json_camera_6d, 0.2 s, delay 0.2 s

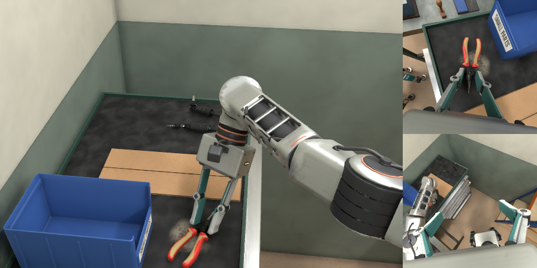R 441 -208 709, -31 38 87, 80 -40 46, 144. L 9 181 947, -27 94 23, -81 -35 47, 33. Camera 732, 0 -80 -60
{"right": {"position": [0.441, -0.208, 0.709], "rotation": [-0.519, -0.837, 0.175, 0.796, -0.398, 0.457], "gripper": 0.144}, "left": {"position": [0.009, 0.181, 0.947], "rotation": [-0.521, 0.053, -0.852, -0.809, -0.349, 0.473], "gripper": 0.033}}

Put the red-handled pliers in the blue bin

{"right": {"position": [0.441, -0.208, 0.709], "rotation": [-0.519, -0.837, 0.175, 0.796, -0.398, 0.457], "gripper": 0.144}, "left": {"position": [0.009, 0.181, 0.947], "rotation": [-0.521, 0.054, -0.852, -0.809, -0.349, 0.473], "gripper": 0.000}}
